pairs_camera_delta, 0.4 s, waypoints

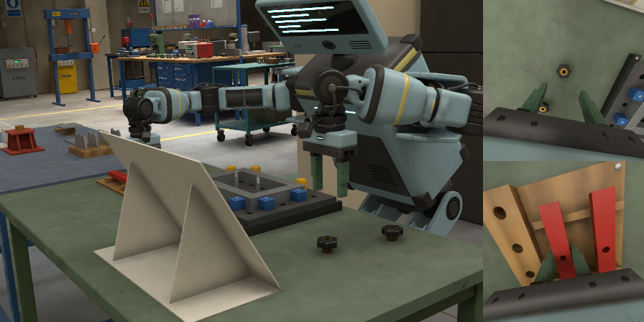R -307 41 1848, 5 97 22, -82 17 -54, 30. L 181 55 1204, 4 97 22, -57 -16 81, 62. Base. Camera 465, -5 -97 -22

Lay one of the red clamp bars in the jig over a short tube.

R: position x=-1 y=-11 z=-2 rotation rx=+0.0 ry=+0.0 rz=+0.1 grip=-30 | L: position x=+0 y=+0 z=+0 | base forward=+0 left=+0 turn_left=+0.0
